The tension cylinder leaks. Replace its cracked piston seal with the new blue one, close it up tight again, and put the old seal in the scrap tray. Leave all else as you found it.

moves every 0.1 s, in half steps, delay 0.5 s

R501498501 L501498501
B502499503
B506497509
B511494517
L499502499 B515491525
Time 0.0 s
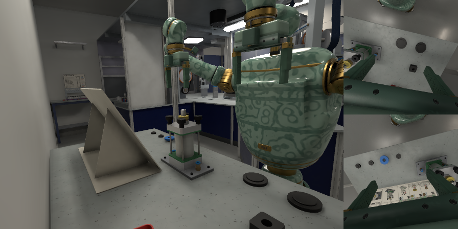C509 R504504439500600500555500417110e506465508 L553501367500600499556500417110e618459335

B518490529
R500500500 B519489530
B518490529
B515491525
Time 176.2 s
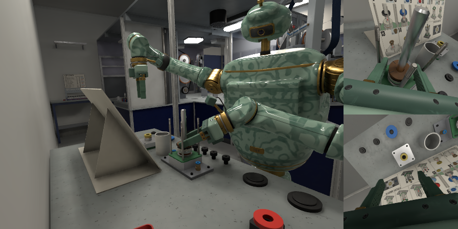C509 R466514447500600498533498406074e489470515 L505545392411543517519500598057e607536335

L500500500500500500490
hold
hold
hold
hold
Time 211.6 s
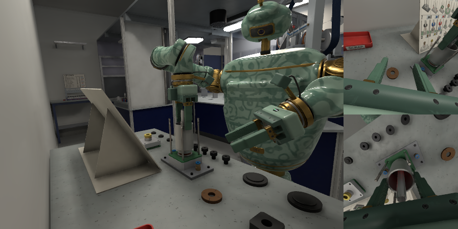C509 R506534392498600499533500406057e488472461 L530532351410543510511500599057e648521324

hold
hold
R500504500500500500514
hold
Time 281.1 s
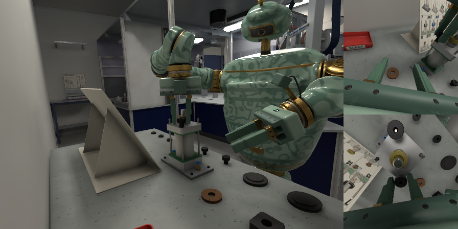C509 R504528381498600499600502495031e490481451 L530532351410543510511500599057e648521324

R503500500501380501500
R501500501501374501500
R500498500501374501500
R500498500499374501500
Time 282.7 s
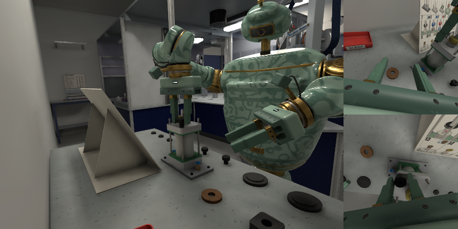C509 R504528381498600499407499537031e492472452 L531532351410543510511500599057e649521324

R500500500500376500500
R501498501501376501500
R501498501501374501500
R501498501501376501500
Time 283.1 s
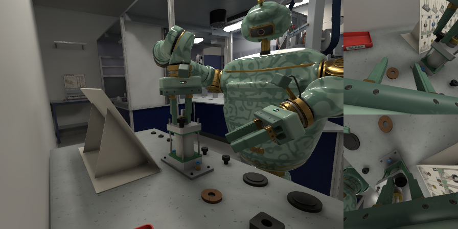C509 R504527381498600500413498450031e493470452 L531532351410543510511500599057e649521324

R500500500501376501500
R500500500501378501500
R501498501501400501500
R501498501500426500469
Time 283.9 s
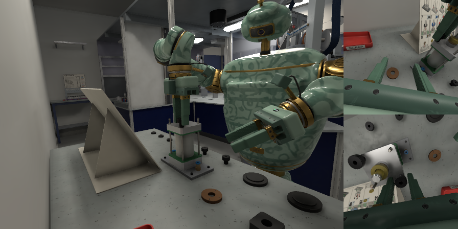C509 R504528381498600499557500418031e494468452 L531532351410543510511500599057e649521324

R500500500500500500500
hold
hold
R500500500500548500500
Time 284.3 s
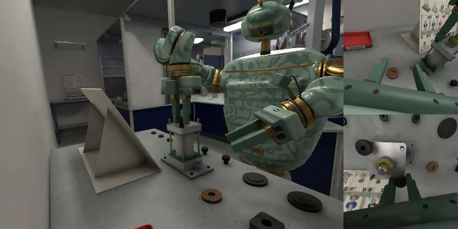C509 R504527381498600499576501435024e494468452 L531532351410543510511500599057e649521324

R500500500499596499500
R500500500499618499500
R499500501499618499500
R499500501499620499500
R500500503499620499500
R500500503497622500500
R500500503497620500500
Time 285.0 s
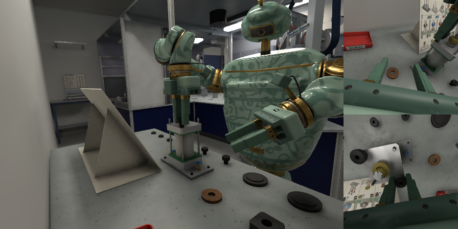C509 R504528381498600499541500409024e494468452 L531532351410543510511500599057e649521324

R500500503497620500500
R500500503497620500500
R500498503497620500500
R500500503497620500500
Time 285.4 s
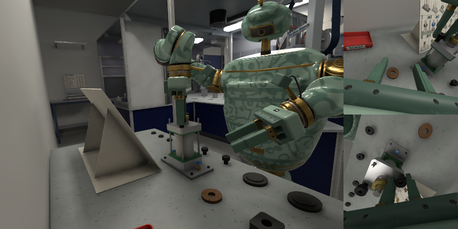C509 R504528381498600500458499409024e494469452 L531533350410543510511500599057e649521324

R500500503499620499500
R500500503499620499500e492514500
R501498504499620499500
R501498504499620499500
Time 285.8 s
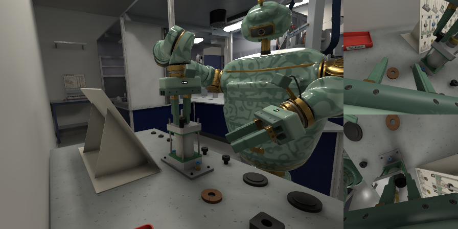C509 R504528381499600500404498473024e493471452 L531533350410543510511500599057e649521324

R503498503499620499500
R503498503497620497500
R503498503497622497500
R503498503497620497500
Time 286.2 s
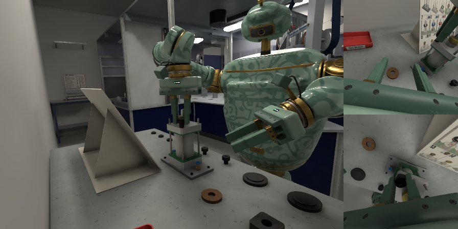C509 R504528381498600499417499556024e492473452 L531533350410543510511500599057e648521324

R501498501499618499500
R501498501499618499500
R501498501499620499500
R501498501497622500500
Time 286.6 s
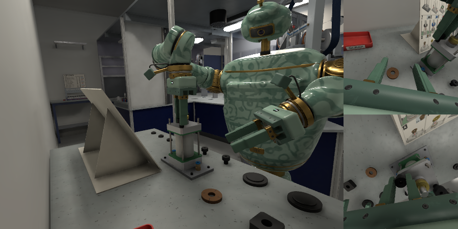C509 R504528381498600500489500599024e491475452 L530533350410543510511500599057e648521324

R501498501497618500500
R501498501497612500500
R501498501499574499500
R501498501499528499510
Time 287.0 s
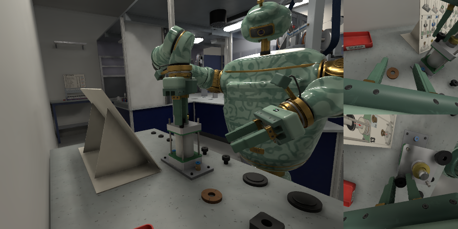C509 R504528381498600500569501573024e491478451 L530532351410543510511500599057e648521324

R501498501499504499508
R501500501500492500500
R500500500500450500500
R500500500501404501500
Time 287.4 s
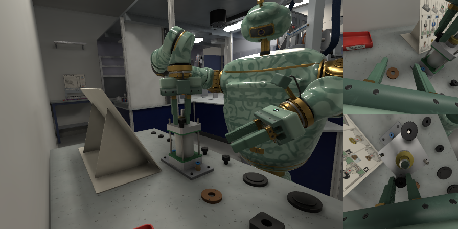C509 R504528381498600500600502501024e490480451 L531533351410543510511500599057e649521324

R501498501501380501500
R503498500501378501500
R501498501500378500500
R500498500500378500500
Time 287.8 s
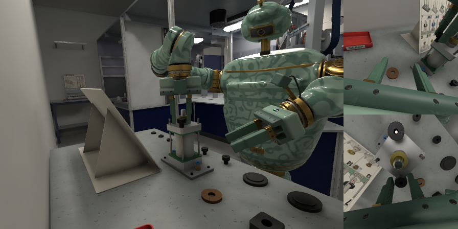C509 R504528381498600499600502500032e490480451 L530532351410543510511500599057e648521324

R500500503500376503500
R501498501500376503500
R501498501501378501500
R500498500501378501500
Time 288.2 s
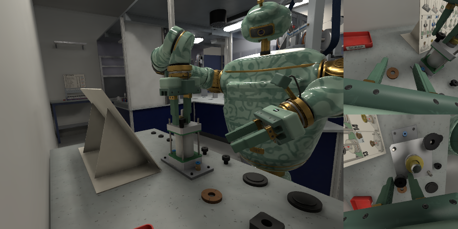C509 R504528381498600500566501575032e491477452 L531532351410543510511500599057e648521324

R500500500501376501500
R501498501500376500500
R501500501500376500500
R500498500501376501500
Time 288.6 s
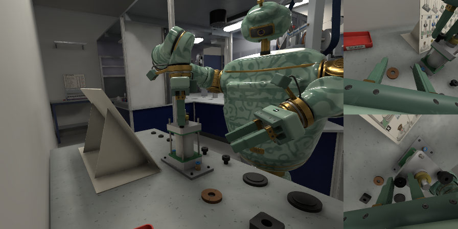C509 R504528381498600499495501600032e491475452 L531532351410543510511500599057e648521324

R500498500500378503500
R501498501501378501500
R500500503501378501500
R500498500500376500500
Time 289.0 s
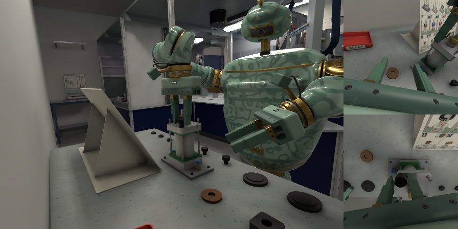C509 R504528381499600499413499550032e492472452 L531532351410543510511500599057e648521324

R500498500500376500500
R501498501501378501500
R501500501501376501500
R503500500501380501500
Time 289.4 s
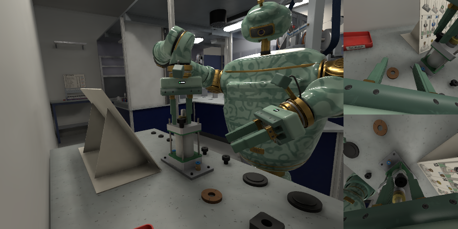C509 R504528381498600499403498475032e493471452 L531532351410543510511500599057e648521324

R500500500501402501500
R500498500501426501469
R501498501500460500500
R501498501500486500500
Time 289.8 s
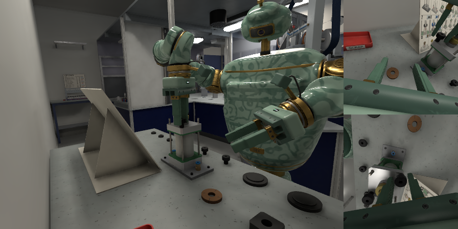C509 R504528381498600499469499405032e494469453 L531532351410543510511500599057e648521324

R501498501500498500500
hold
hold
R501500501500548500500
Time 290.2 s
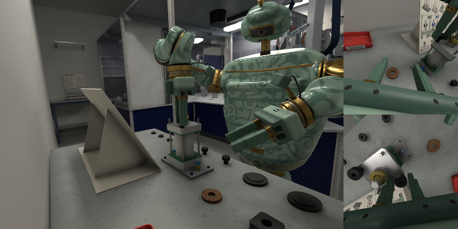C509 R504528381498600499528500404032e494469452 L531532351410543510511500599057e648521324

R501500501499594499500
R501500501499616499500
R501500501499616499500
R501500501499618499500
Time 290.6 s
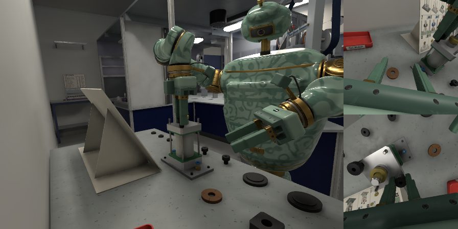C509 R504528381498600499535500406022e494468452 L531533351410543510511500599057e648521324

R501500501496616498500
R501500501496618498500
R501500501497618500500
R501498501499616499500
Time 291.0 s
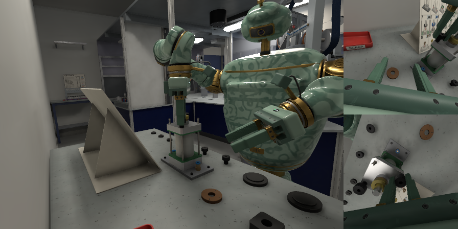C509 R504528381498600500462499408022e494469452 L531532350410543510511500599057e649521324

R501498501499618499500
R501498501497616500500
R501498501497618500500
R501498501499618499500
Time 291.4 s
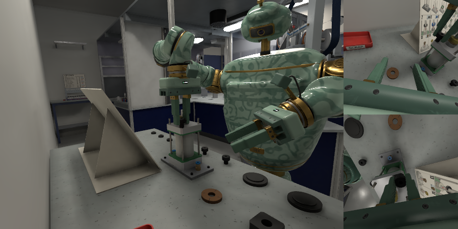C509 R504528381498600500406498467022e493470452 L531533350410543510511500599057e649521324

R501498501499618499500e493518501 Le499500501
R501498501499618499500
R501498501497618497500
R501498501496618498500
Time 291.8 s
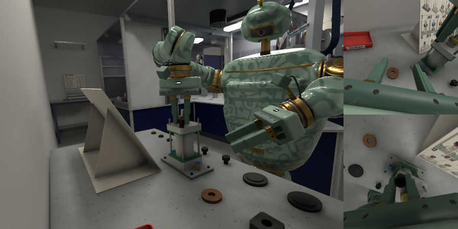C509 R504528381498600500408499539022e493471452 L530533350410543510511500599057e648521324

R501498501497618500500
R501498501499616499500
R501498501499618499500
R501498501497620500500
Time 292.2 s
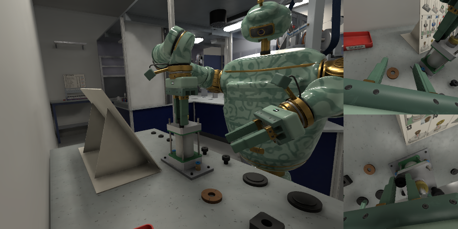C509 R504528381498600500479500598022e491475452 L531533350410543510511500599057e649521324

R501498501497622500500
R500498503499622499500
R500500503499614499500
R501500501499576499500
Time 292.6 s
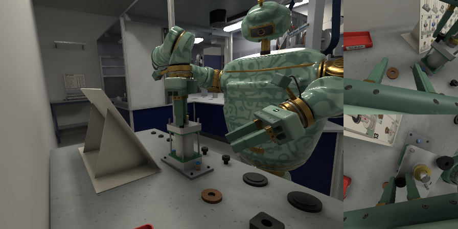C509 R504528381498600500557501582022e491477451 L530533351410543510511500599057e649521324

hold
R500500500500506500500
hold
hold
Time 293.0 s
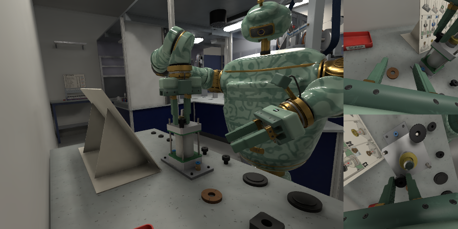C509 R504528381499600500598502522024e490479451 L530532351410543510511500599057e649521324

hold
R500500500500502500510
hold
hold
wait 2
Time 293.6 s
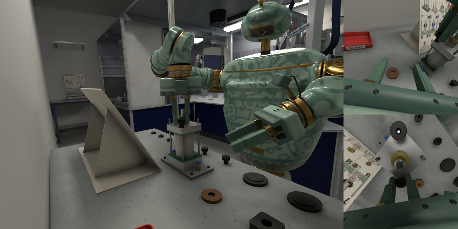C509 R504528381499600499600501500022e490481451 L531532351410543510511500599057e649521324

R501498501
R501488501
R501470501
R501458501500488500500
R501456501500470500500
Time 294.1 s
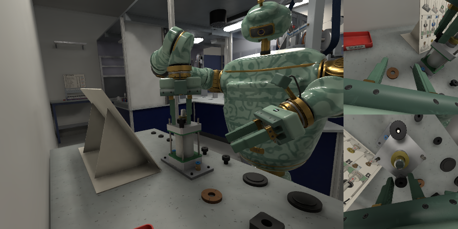C509 R504528381499600499600501499032e490481451 L531532351410543510511500599057e649521324

R501464501501442501500
R500472503501412501500
R501480504501394501500
R503484506500388500500
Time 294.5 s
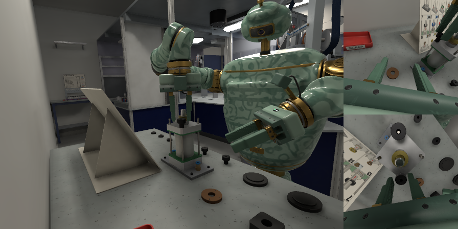C509 R504523381499600499600501502032e491478451 L531532351410543510511500599057e649521324

R503486506499384501500
R500488508500386503500
R502490511501386501500
R504492513501386501500
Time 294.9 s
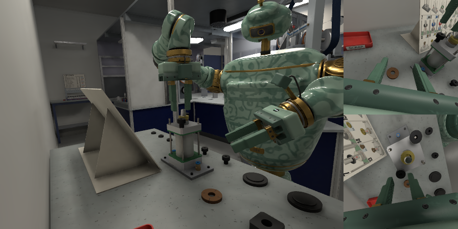C509 R504517382499600500589501546032e492473452 L531532351410543510511500599057e649521324

R502492514501384501500
R504494516501388501500
R505496517501386501500
R505498520501384501500
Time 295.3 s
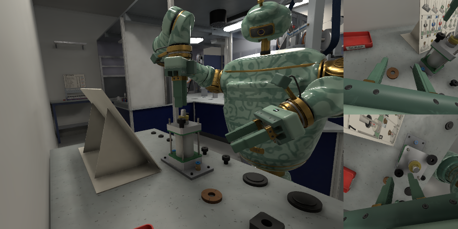C509 R505515383498600499516501599032e493468454 L531532351410543510511500599057e649521324

R503500521501386501500
R502500520500388500500
R505500520500386500500
R505500520501384501500
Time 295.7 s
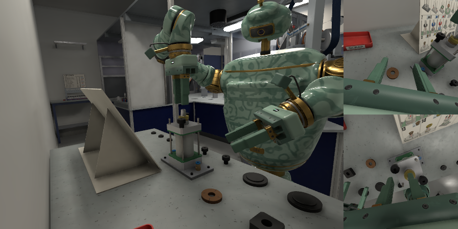C509 R505514386498600499447500585032e493466456 L531532351410543510511500599057e649521324

R505500520501386501500
R503500521503388500500
R503502521503388500500
R503502521501384501500
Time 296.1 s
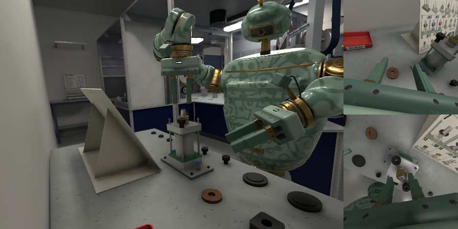C509 R506514390498600499400498507032e492464461 L531532351410543510511500599057e649521324

R505500520501386501500
R505498520501386501500
R505500520501386501500
R503500521503386500500
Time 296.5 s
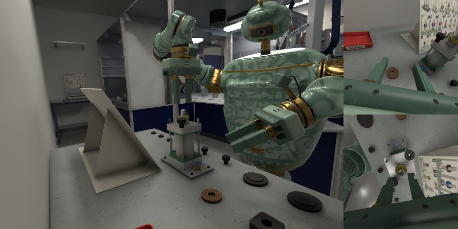C509 R507514394498600499420498440032e491463464 L531532351410543510511500599057e649521324

R503500521503388500500
R505500520501390501500
R505500517501402501500
R504500513501426501500
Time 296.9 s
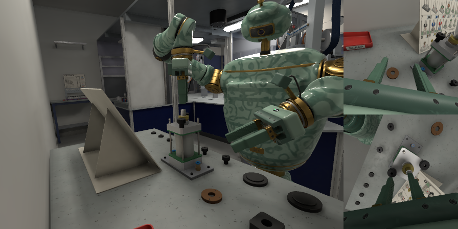C509 R508515399498600499501499400032e491462469 L531532351410543510511500599057e649521324

R502500509501452499500
hold
R500500503500496500500
hold
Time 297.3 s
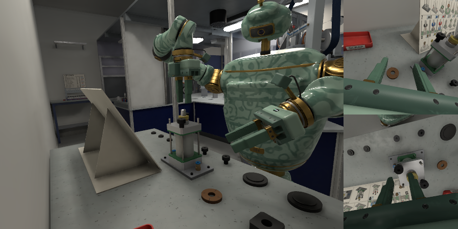C509 R508515403498600499570501429032e490461472 L531532351410543510511500599057e649521324

hold
R503514500
R504530499
R503544500
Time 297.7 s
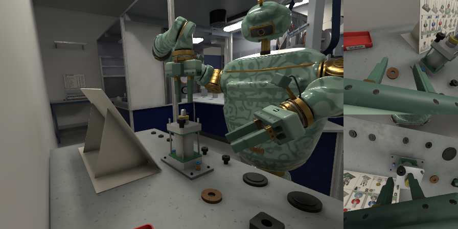C509 R508515404499600499584501445032e490461473 L531532351410543510511500599057e649521324

R501548501
R501542501
R501532501
R500516500
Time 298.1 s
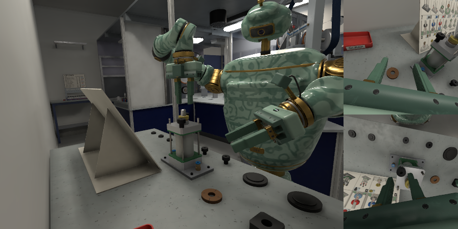C509 R509517404498600499584501445032e489462473 L531532351410543510511500599057e649521324

R500504500500500500468
hold
hold
hold
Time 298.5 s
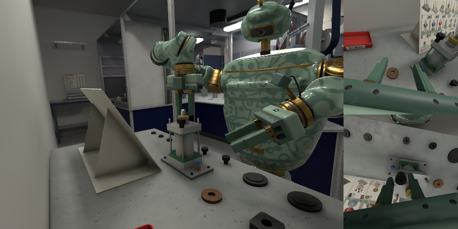C509 R509526404498600499584501445032e487466472 L530532351410543510511500599057e649521324

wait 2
R501498501500548500500
R501498501499596499500
R500500500499618499500
R500500500499622499500
R500500500499624499500
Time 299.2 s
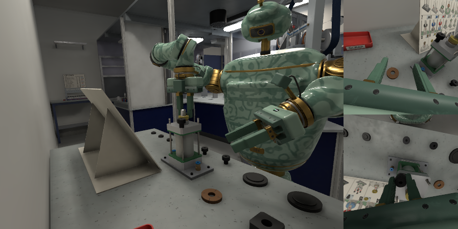C509 R509528403498600499584501445024e487468471 L531532351410543510511500599057e649521324

R501500501499624499500
R501500501497624500500
R501500501497626500500
R501500501499626499500
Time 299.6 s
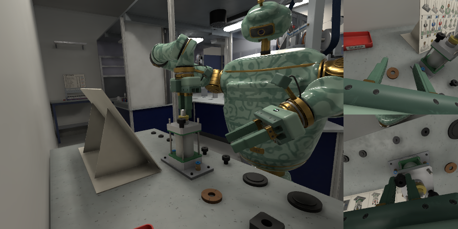C509 R509528403498600500544500410022e486469471 L531532351410543510511500599057e649521324

R501500501499626499500
R500500503499624499500
R500500503497616500500
R501498501499574501500
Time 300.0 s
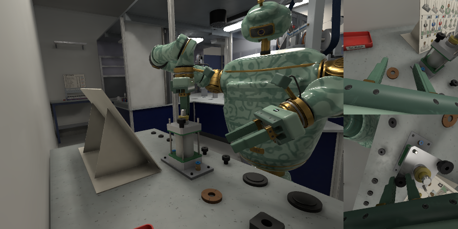C509 R509528403498600500451499413023e485471471 L531533351410543510511500599057e649521324

R500498500500534500500
hold
hold
hold
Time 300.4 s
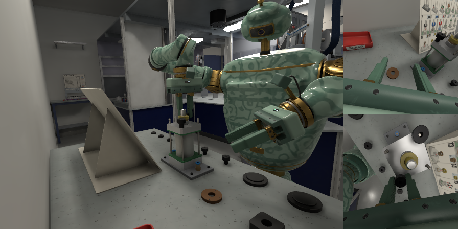C509 R509528404499600500402499481024e484474471 L530533351410543510511500599057e649521324

hold
R500498500500502500510
R500498500500502500508
hold
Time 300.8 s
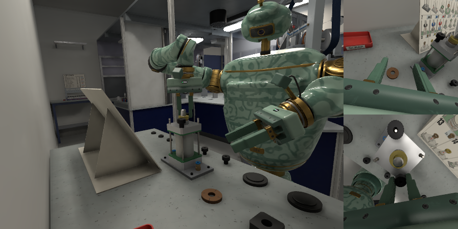C509 R509528404499600499400499505024e484474471 L531532351410543510511500599057e649521324

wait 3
R501490501
R501470501
R504450499499488501500
R511436498500468500500
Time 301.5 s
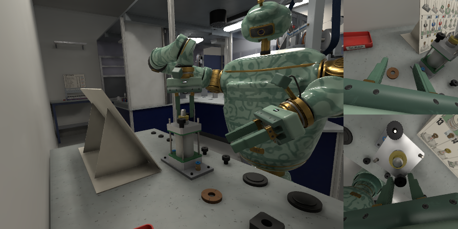C509 R509528403499600500400499506032e484474471 L531532351410543510511500599057e649521324

R534444490501440501500
R569466478501416501500
R596490466501404501500
R608504464501400499500
R600524468501398499504
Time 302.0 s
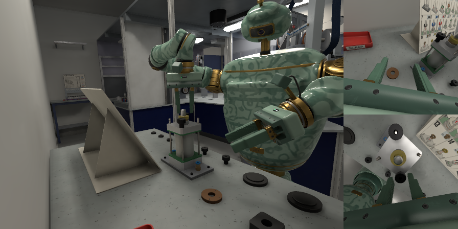C509 R509521403499600499400499500032e486469471 L530532351410543510511500599057e649521324

R583550472500392500500
R556576481500392500500
R532598490500394500500
R511610498500404497500
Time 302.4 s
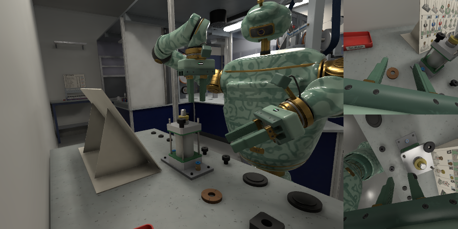C509 R524515398498600499418498443032e493464459 L531533351410543510511500599057e648521324

R503612500499418499500
R501600501500442500500
R501576501500472500500
R501546501
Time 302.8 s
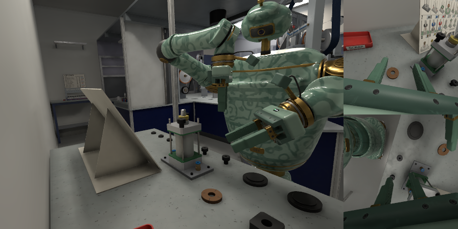C509 R539526392498600500481499402036e496469448 L531532351410543510511500599057e648521324

R501520501
hold
hold
hold
